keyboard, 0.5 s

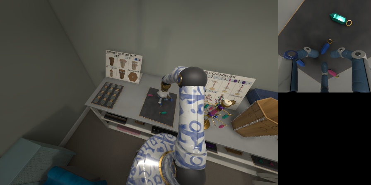R 207 723 474, 3 100 -2, -100 3 1, 33, tips 0 -25 133, 21 12 133, -21 12 132. Base. Head 20 52. Camera 1606, 0 79 62, 100 0 0

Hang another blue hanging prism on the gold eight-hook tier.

> a3 f2 w2 i1 e1 j1
